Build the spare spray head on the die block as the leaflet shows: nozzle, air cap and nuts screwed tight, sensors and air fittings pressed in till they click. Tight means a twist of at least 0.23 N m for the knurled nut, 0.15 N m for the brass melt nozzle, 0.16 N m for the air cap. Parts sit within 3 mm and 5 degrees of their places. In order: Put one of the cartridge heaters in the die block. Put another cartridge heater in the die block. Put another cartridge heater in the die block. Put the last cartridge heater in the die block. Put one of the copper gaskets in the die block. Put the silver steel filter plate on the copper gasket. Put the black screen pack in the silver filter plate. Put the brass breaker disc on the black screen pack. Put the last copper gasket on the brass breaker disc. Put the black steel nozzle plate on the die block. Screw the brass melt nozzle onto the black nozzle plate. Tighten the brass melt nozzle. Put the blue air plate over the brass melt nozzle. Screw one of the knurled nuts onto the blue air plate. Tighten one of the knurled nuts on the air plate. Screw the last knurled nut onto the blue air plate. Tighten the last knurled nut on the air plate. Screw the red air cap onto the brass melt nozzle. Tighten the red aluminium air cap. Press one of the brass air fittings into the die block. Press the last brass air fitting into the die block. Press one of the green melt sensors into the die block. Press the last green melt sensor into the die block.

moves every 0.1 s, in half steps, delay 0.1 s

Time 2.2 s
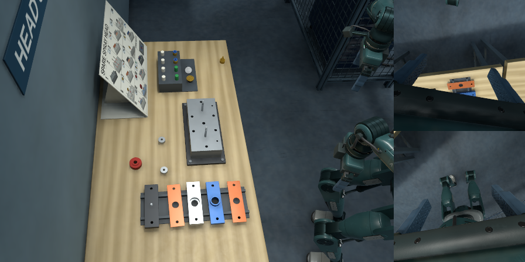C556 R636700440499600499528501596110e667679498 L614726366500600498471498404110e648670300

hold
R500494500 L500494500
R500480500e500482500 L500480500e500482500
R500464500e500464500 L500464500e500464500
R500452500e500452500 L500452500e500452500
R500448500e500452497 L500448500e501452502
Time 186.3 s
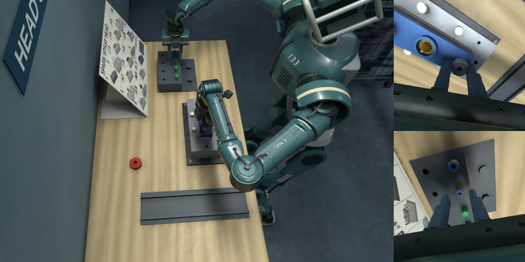C556 R489771529499600500600501510035e548706574 L520763429501600498517498402027e542712358

L501500502499626498500e497494503
L501500502500624500500
L503500500500624500500
L503500500499626498500
L502500499499626498500e499488498
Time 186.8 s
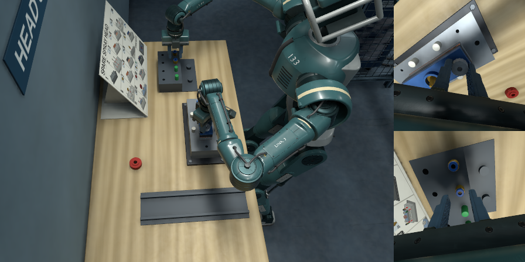C556 R489771529499600500600501510035e548706574 L520763429498600498419498442027e541712358

L502500499500624500500
L503500497500624500500
L502500496500624500500
L502500496500624500500
L500500497500624500500
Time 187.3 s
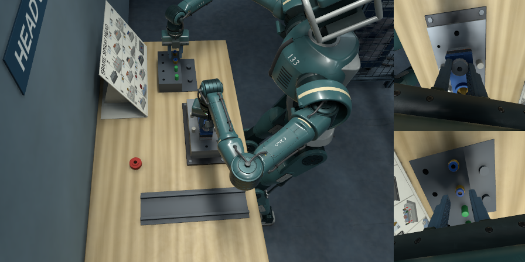C556 R489771529499600500600501510035e548706574 L520763429497600500412498548027e542710358

L499500496500624500500e500490500
L499500496500624500500
L499500496500624500500
L497498497500624500500
L499498498500624500500
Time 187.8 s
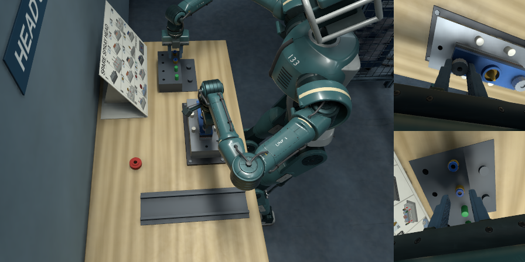C556 R489771529499600500600501510035e548706574 L520763429499600503504498600027e542709357

L499500498500626500500e500494500
L499500498500618500500
L499498498500574500500
L500498500500528500500
hold
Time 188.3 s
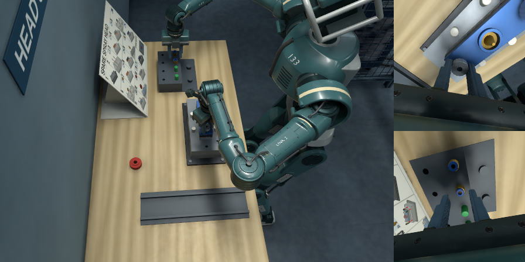C556 R489771529499600500600501510035e548706574 L520763429502600502580497560027e542709357

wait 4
L501496502
hold
hold
L501496502500500500515
L501496502500500500509
hold
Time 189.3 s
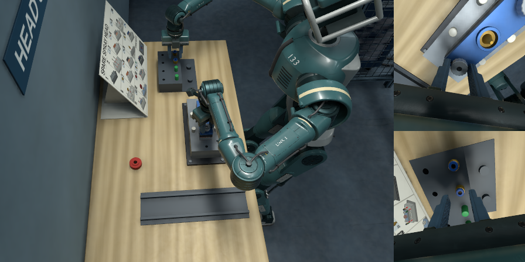C556 R489771529499600500600501510035e548706574 L520762430501600502580498559036e542709357

hold
L500502500500474500500
L500502500500426500500
L500500500500390500500e500502500
L500500500500378500500
